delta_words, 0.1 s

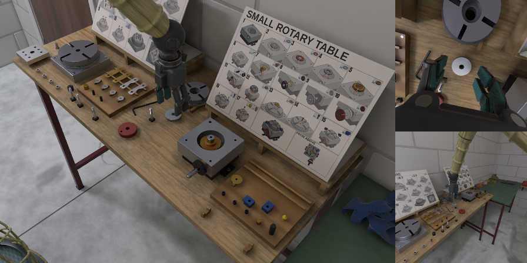R -76 732 842, 0 100 0, 71 0 -71, 68. Base. Camera 1650, 0 71 70, 100 0 0

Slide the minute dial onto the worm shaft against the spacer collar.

R left 1 down 15 B500500500
